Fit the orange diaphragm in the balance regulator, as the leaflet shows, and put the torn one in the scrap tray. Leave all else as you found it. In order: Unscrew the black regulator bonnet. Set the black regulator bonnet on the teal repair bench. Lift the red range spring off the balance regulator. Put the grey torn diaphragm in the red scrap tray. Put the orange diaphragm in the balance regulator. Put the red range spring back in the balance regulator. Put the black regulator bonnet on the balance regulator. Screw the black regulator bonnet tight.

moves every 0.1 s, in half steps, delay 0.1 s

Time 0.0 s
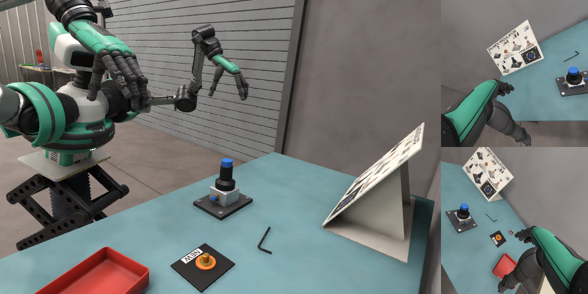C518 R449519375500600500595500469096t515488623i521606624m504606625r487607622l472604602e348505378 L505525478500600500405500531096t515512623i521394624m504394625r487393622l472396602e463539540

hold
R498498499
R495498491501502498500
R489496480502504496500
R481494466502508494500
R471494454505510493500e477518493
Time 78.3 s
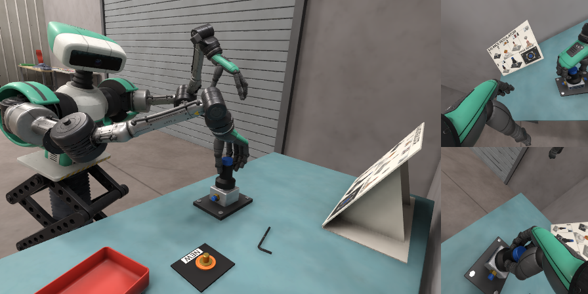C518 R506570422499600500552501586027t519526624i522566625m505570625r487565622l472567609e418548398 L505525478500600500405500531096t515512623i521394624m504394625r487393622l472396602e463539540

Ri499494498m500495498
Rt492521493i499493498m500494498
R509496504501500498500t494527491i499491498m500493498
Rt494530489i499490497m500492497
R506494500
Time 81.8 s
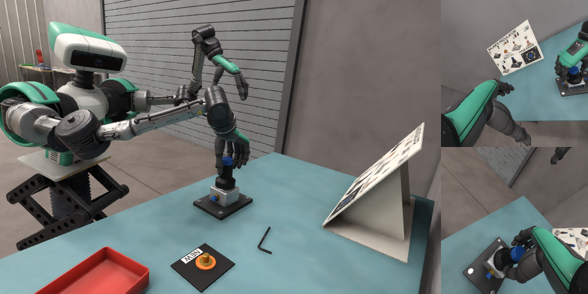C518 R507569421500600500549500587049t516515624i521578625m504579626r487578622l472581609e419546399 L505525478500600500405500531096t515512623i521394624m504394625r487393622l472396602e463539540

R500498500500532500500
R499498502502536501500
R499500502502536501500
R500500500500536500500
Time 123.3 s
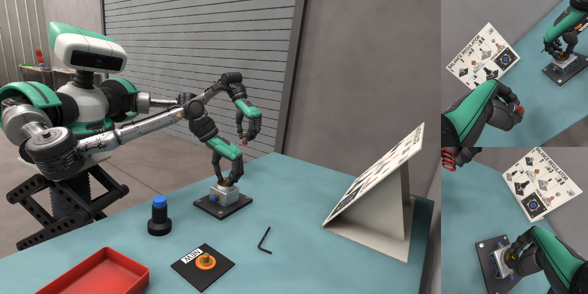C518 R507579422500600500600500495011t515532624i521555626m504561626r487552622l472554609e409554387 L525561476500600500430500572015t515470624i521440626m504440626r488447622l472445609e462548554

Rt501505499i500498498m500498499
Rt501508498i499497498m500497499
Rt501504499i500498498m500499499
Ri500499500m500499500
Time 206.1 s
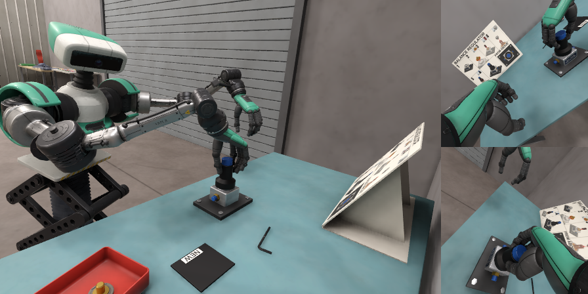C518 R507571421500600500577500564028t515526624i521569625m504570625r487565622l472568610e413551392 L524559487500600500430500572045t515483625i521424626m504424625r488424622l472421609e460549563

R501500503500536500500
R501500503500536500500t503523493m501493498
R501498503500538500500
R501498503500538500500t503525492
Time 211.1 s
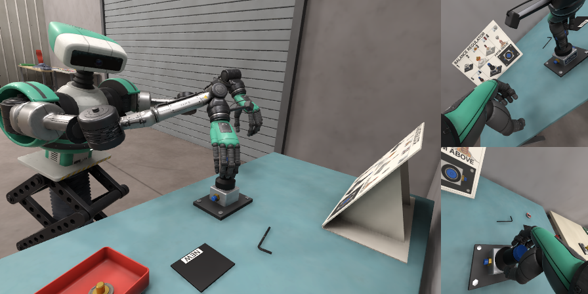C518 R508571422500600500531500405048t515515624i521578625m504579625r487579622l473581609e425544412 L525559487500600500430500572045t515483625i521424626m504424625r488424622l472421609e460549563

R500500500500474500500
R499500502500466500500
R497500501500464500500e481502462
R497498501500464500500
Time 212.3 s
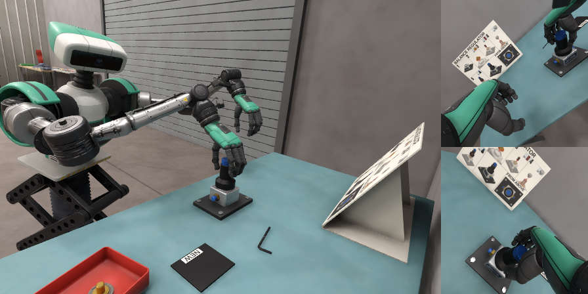C518 R508571422500600499588500453048t515515624i521578625m504579625r487579622l473581609e415548394 L525559487500600500430500572045t515483625i521424626m504424625r488424622l472421609e460548563

R498500499503464499500e483502478
R498500499501464498500
R498498499500464500500
R500498500500464500500
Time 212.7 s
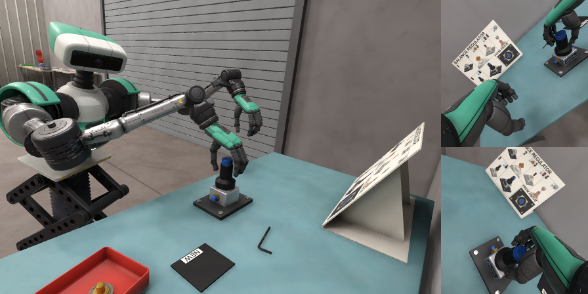C518 R507571422500600500598500479048t515515624i521578625m504579625r487579622l473581609e412549390 L525559487500600500430500572045t515483625i521424626m504424625r488424622l472421609e460549563

R500500500500464500500
R498500499500464500500
R498498499500464500500
R498498499502464501500
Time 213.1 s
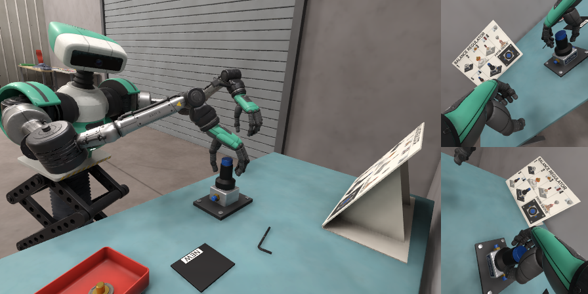C518 R507571422500600499600500507048t515515624i521578625m504579625r487579622l473581609e410551388 L525559487500600500430500572045t515483625i521424626m504424625r488424622l472421609e460549563

R498500499502464501500
R497498501501464498500
R497498501501464498500
R498498499500464500500
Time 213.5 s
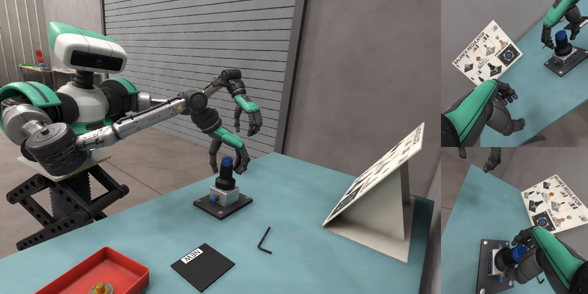C518 R507571422500600500595500530048t515515624i521578625m504579625r487579622l473581609e410552388 L525559487500600500430500572045t515483625i521424626m504424625r488424622l472421609e460549563

R500500500500464500500
R500500500500464500500
R498500499500464500500
R498498499500464500500
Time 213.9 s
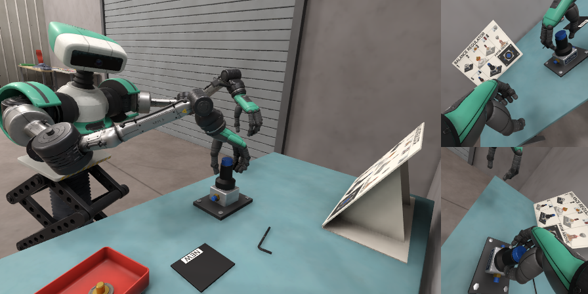C518 R507571422500600500582500558048t515515624i521578625m504579625r487579622l473581609e412552390 L525559487500600500430500572045t515483625i521424626m504424625r488424622l472421609e460549563

R498498499500464500500
R498498499500464500500
R500498500500464500500
R500498500500464500500
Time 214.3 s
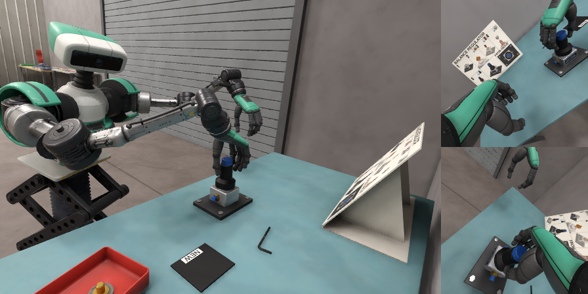C518 R507571422500600500565500576048t515515624i521578625m504579625r487579622l473581609e415551394 L525559487500600500430500572045t515483625i521424626m504424625r488424622l472421609e460549563

R500500500499472502500
R500500500500480500500
R498500499
hold
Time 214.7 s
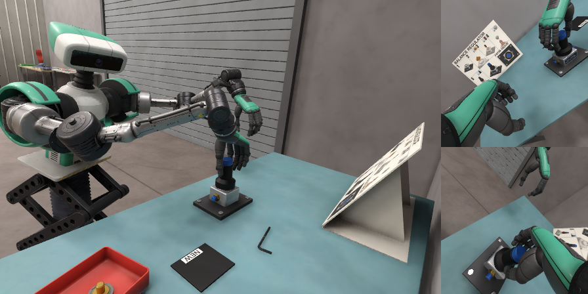C518 R507571422500600501547500588048t515515624i521578625m504579625r487579622l473581609e419547400 L525559487500600500430500572045t515483625i521424626m504424625r488424622l472421609e460549563

hold
Rt500503500i500497500m500497500r500497500l500495500
Rt500509500i500491500m500491500r500491500l500490500
Rt500511500i500488500m500488500r500489500l500494500
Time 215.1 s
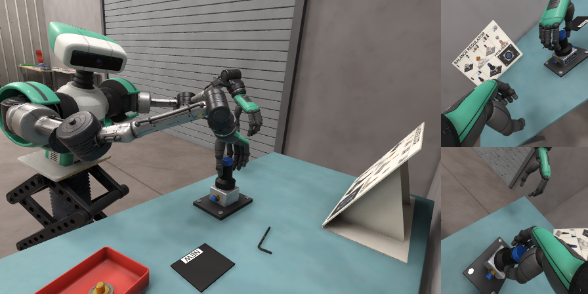C518 R507571422500600500547500588047t515516624i521578625m504578625r487578622l473580609e419547400 L525559487500600500430500572045t515483625i521424626m504424625r488424622l472421609e460549563

Rt500510499i500495499m500498499r500495500l500497500
Rt502522494i499491497m500497498r500497500l500497500
Rt503532489i499486495m500494497
Rt503531489i499484496
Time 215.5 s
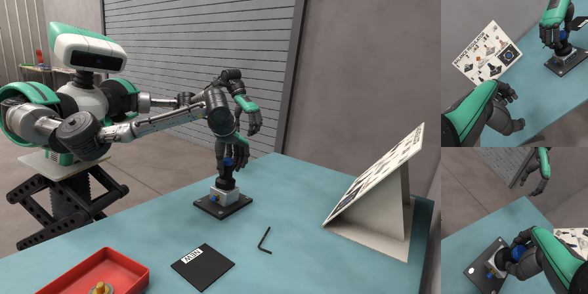C518 R507571421500600500547500588030t516525623i521570625m504571624r487569622l473572609e419547400 L525559487500600500430500572045t515483625i521424626m504424625r488424622l472421609e460549563

R501498503500508500500t503532487i499482495m500492498
R503498503500518500500e488502482
R502498505500526500500t503535486i499478493m501488497r500496500l500497500
R502498505500532500500
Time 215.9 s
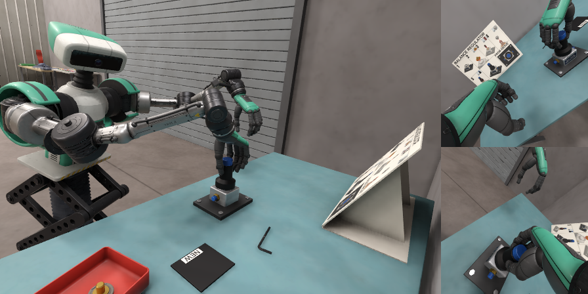C518 R506571421500600500555500584028t516527623i521570625m504571624r487568622l473570609e418548398 L524558487500600500430500572045t515483625i521424626m504424625r488424622l472421609e460548563

R502498505500536500500l500497500
R503498503500538500500t503533487i500480494m500489497
R503498503501538498500t503531488i500483495m500491497
R501498503501538498500t502528490i500484496
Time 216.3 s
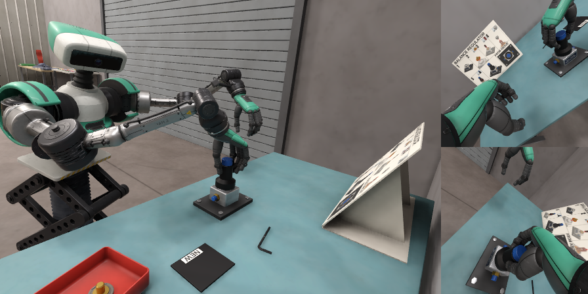C518 R507571422499600500575500566028t515526624i521568625m504570625r487564622l472567609e414550392 L524559487500600500430500572045t515483625i521424626m504424625r488424622l472421609e460548563

R503498503500538500500t502525492i499486497m500492498
R503498503500538500500t502523493i499487497m500492498
R503498503500538500500t502522493i499488497m500493498
R501500503500536500500t502520494i499490497m500494498
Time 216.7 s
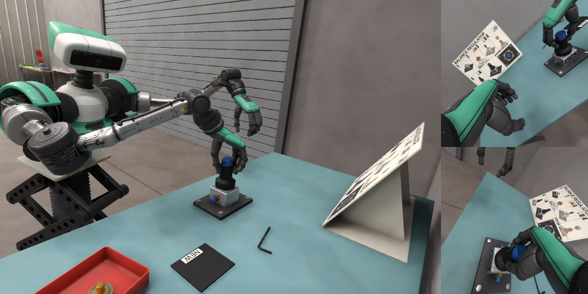C518 R507571422500600500590500543029t514525624i522568625m504570625r487564622l472567609e411552389 L524559487500600500430500572045t515483625i521424626m504424625r488424622l472421609e460548563

R502500501498536499500t503518495i499491497e495492491
R502500501498538499500
R502498501500538500500t504522494i499489497m501493498
R502498501500536500500t504527491i499486496m501492497
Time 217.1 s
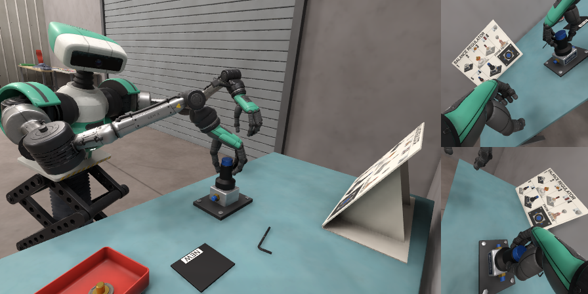C518 R507571422500600500599500517029t514525624i521568625m504570625r487564622l472567609e409551387 L525559487500600500430500572045t515483625i521424626m504424625r488424622l472421609e460549563

R502498501500536500500t504532488i499483495m501491497
R502498501500536500500m500490497
R502498501500536500500t504533488i499482495m500489497r500499500l500499500
R502498501500538500500
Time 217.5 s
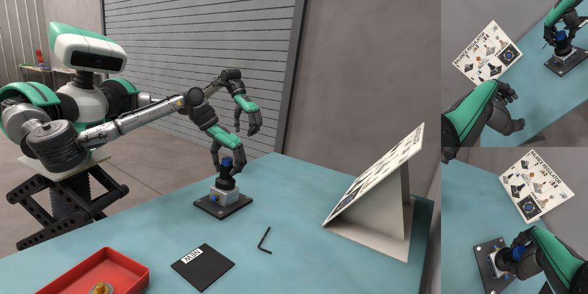C518 R507571422500600500599500489028t514526624i521568625m504570625r487564622l472567609e410550388 L524559487500600500430500572045t515483625i521424626m504424625r488424622l472421609e460549563

R502500501500538500500t504531489i499483495
R502500501500536500500t504527491i499486496m500490497e512486513
R500500500499536502500t504522493i499488497m500492497
R500500500499536502500t504519495i500490498
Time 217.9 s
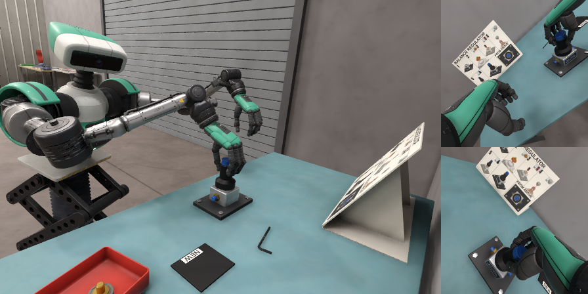C518 R507571422500600501593500462028t514526624i521568625m504570625r487563622l472566609e412548390 L524558487500600500430500572045t515483625i521424626m504424625r488424622l472421609e460549563

R500500500499536502500t503516496i500491498m501493498
R500500500500536500500t502515496
R500500500498538499500
R500500500497538501500t503519495i499489497
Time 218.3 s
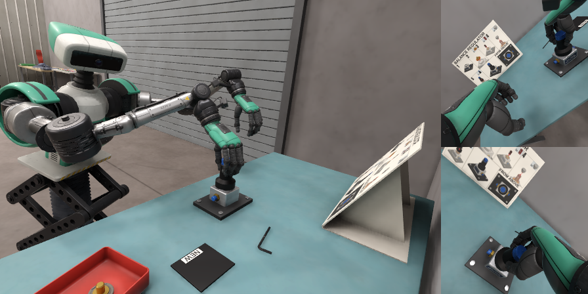C518 R508571422500600501581500441029t515525624i521569626m504570625r487563622l472566609e416547395 L525559487500600500430500572045t515483625i521424626m504424625r488424622l472421609e460549563

R500500500499536502500t503523493i499486496m500491497
R500500500500536500500t503525492i499485496
R500500500500536500500m500490497
R500500500500536500500
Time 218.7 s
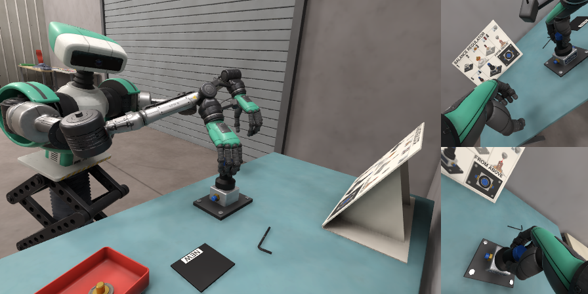C518 R508571422500600500559500419028t515526624i521569625m504570625r487563622l472566609e420545401 L525559487500600500430500572045t515483625i521424626m504424625r488424622l472421609e460549563

R500500500500536500500
R500500500500536500500
R499500502500528500500
R497500501500520500500e506488518
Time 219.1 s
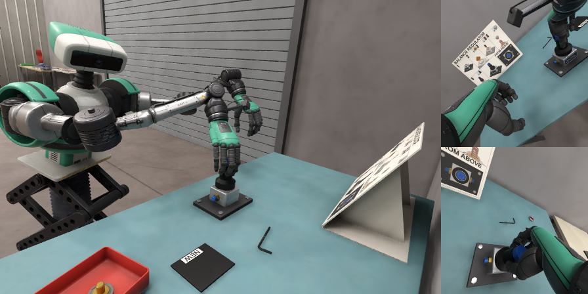C518 R508571422500600500535500406028t515526624i521569625m504570625r487563622l472566609e423544409 L525559487500600500430500572045t515483625i521424626m504424625r488424622l472421609e460549563

Rt504523493i499486496
hold
hold
R499500502t501516496i499490498m500494498
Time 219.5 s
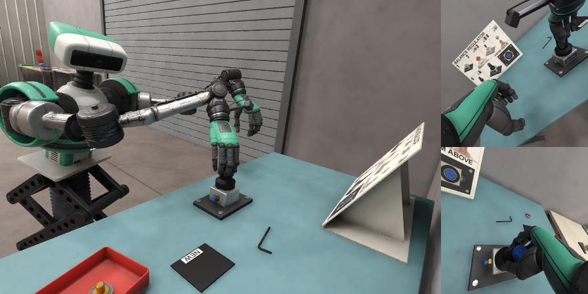C518 R508571422501600500529500404028t516526624i521569626m504570625r487563622l472566609e424542411 L525559487500600500430500572045t515483625i521424626m504424625r488424622l472421609e460549563

R500500500t500505499i500497499m500498499
Rt500499500i500501500m500501500r500501500l500501500
Rt500499500i500501500m500501500r500502500l500502500
Rt500498500i500502500m500502500r500503500l500503500
Rt500498500i500502500m500503500r500503500l500503500
Rt500493500i500506500m500506500r500508500l500508500
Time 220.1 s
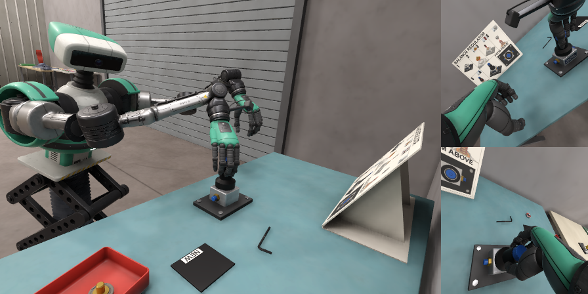C518 R508571422500600500530500405034t516523624i521572626m504572625r487566622l472568609e424542411 L525559487500600500430500572045t515483625i521424626m504424625r488424622l472421609e460549563

Rt499492500i500507500m500507500r500511500l500511500
Rm500504500r500511500
Rl500506500
hold
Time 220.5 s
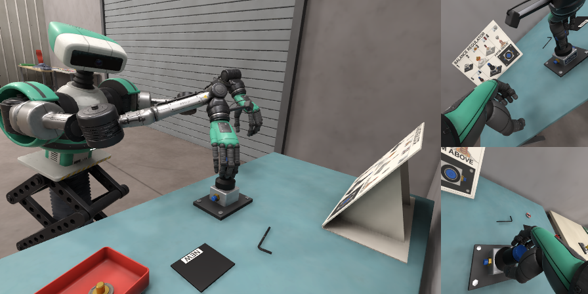C518 R508571422500600500530500405048t515516624i521578626m504579625r487577622l472579609e424543411 L525559487500600500430500572045t515483625i521424626m504424625r488424622l472421609e460549563

hold
hold
R500500500500492500500
R499500502500482500500
R497498501500474500500
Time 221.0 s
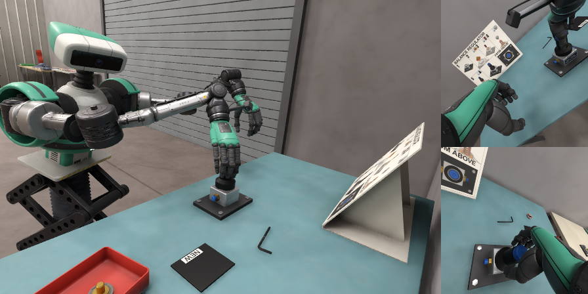C518 R508571422500600500534500406049t515515624i521579626m504579625r487579622l472581609e424543410 L525559487500600500430500572045t515483625i521424626m504424625r488424622l472421609e460549563

R498498499500468500500
R498500499500464500500
R500500500500462500500
R499500502500464500500
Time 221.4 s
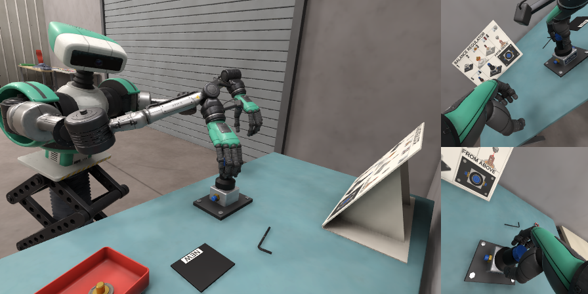C518 R508571422500600500556500417049t515515624i521579626m504579625r487579622l472581609e421544404 L525559487500600500430500572045t515483625i521424626m504424625r488424622l472421609e460549563

R497500501500464500500
R498500499500464500500
R498498499502464501500
R497498501502464501500
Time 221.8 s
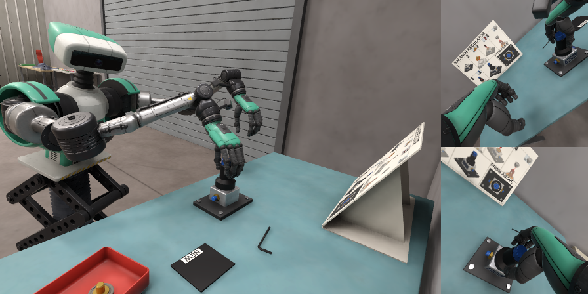C518 R508571422500600499576500436049t515515624i521579626m504579625r487579622l472581609e417546397 L525559487500600500430500572045t515483625i521424626m504424625r488424622l472421609e460549563

R499498502500464500500
R500500500500464500500e483502478
R498500499501464498500
R498498499501464498500
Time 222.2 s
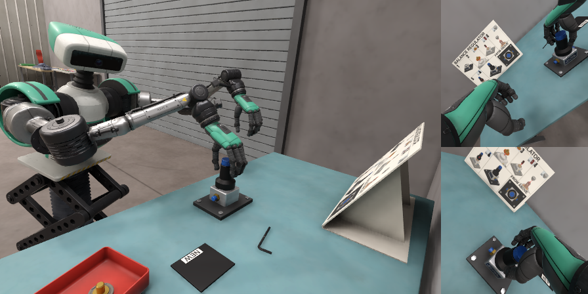C518 R508571422500600499591500459049t515515624i521579626m504579625r487579622l472581609e414548393 L525559487500600500430500572045t515483625i521424626m504424625r488424622l472421609e460549563

R498498499500464500500
R498500499502464501500
R498500499502464501500
R498500499500464500500
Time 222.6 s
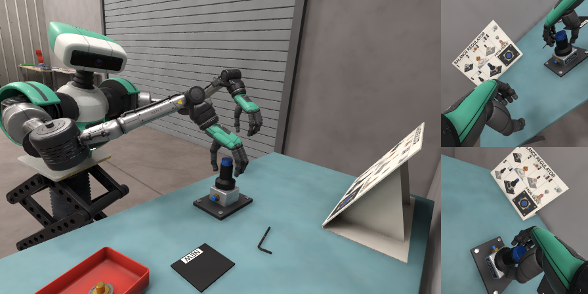C518 R507571422500600500599500485049t515515624i521579626m504579625r487579622l472581609e411549389 L525559487500600500430500572045t515483625i521424626m504424625r488424622l472421609e460549563

R498498499500464500500
R498498499500464500500
R499498502501464498500
R498500499501464498500
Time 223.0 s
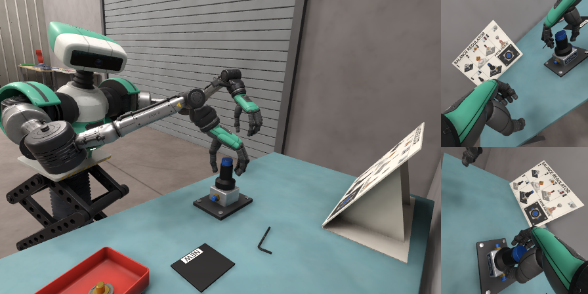C518 R507571422500600500600500509049t515515624i521579626m504579625r487579622l472581609e410551388 L525559487500600500430500572045t515483625i521424626m504424625r488424622l472421609e460549563

R498500499500462500500e500498500
R498498499502462501500
R499498502500464500500
R500502500500464500500
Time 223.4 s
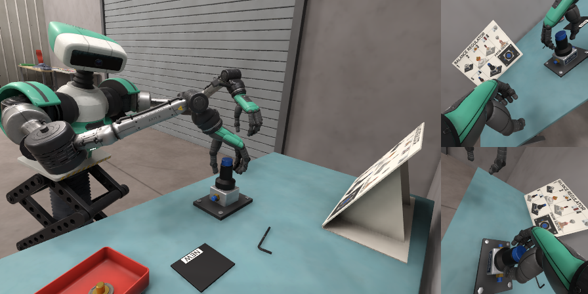C518 R507571422500600500592500540049t515515624i521579626m504579625r487579622l472581609e410551388 L525559487500600500430500572045t515483625i521424626m504424625r488424622l472421609e460548563

R498500499500464500500
R498498499500464500500
R498498499500464500500
R498498499500464500500
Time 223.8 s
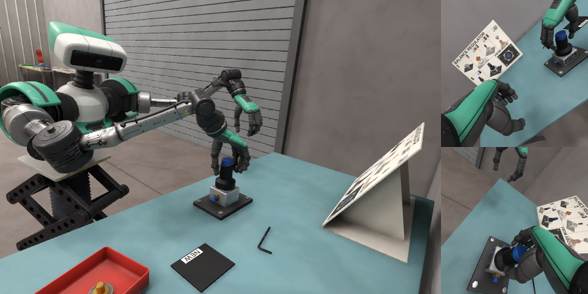C518 R507571422500600500577500563049t515515624i521579626m504579625r487579622l472581609e412551390 L525559487500600500430500572045t515483625i521424626m504424625r488424622l472421609e460548563

R498500499500464500500
R498500499500464500500
R498498499500466500500
R500498500500472500500
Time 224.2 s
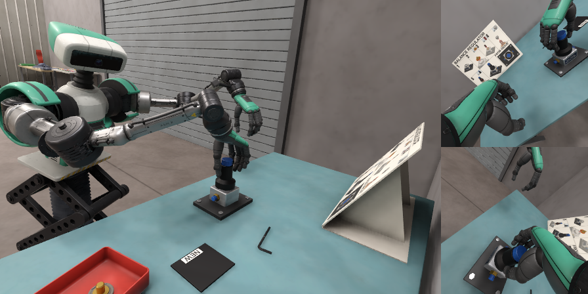C518 R507571422500600500557500582049t515515624i521579626m504579625r487579622l472581609e416549395 L525559487500600500430500572045t515483625i521424626m504424625r488424622l472421609e460548563

R500498500500480500500
R500500500499490502500
hold
hold
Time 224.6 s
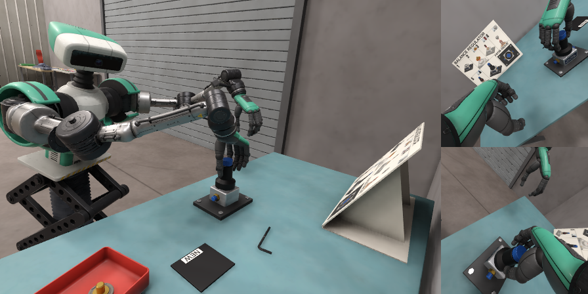C518 R507571422500600500547500588049t515515624i521579626m504579625r487579622l472581609e419547400 L525559487500600500430500572045t515483625i521424626m504424625r488424622l472421609e460548563

Rt500505500i500496500m500497500r500497500l500496500
Rt500510500i500491500m500491500r500491500l500491500
Rt500505500i500494500m500494500r500494500l500495500
Rt501511498i499494499m500497499r500494500l500495500
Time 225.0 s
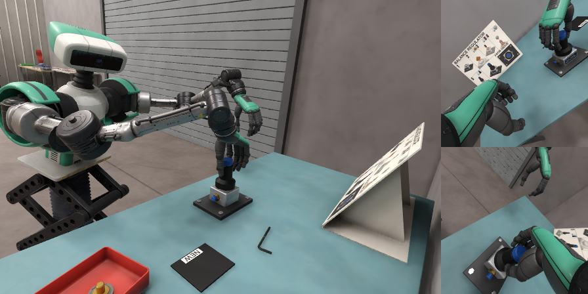C518 R507571422500600500547500588041t515520624i521575626m504575625r487576622l472576609e419547400 L525559487500600500430500572045t515483625i521424626m504424625r488424622l472421609e460548563

Rt502524493i499489497m501495498r500496500l500496500
Rt504536486i499482494m501492497
Rt504536486i499482495m500492498
Rt504535486i499480494m500490497r500498500l501498500
